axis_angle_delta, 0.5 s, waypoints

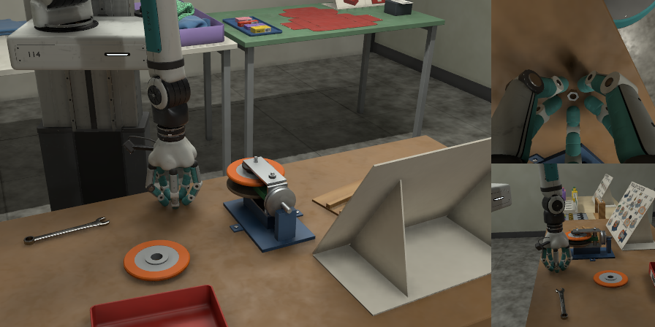R 310 260 15, 0 0 -100, -39 92 0, 30, tips 0 -23 147, 21 -7 147, 13 19 147, -13 19 147, -21 -7 146. Camera 1439 381 664, -89 3 -45, 3 100 1

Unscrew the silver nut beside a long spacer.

position: 0.2 0.2 10.9; rotation: 0.00 0.00 -1.00 34.2; gripper: 3.0; thumb: 0.0 0.0 0.0; index: 0.0 0.0 0.0; middle: 0.0 0.0 0.0; ring: 0.0 0.0 0.0; little: 0.0 0.0 0.0
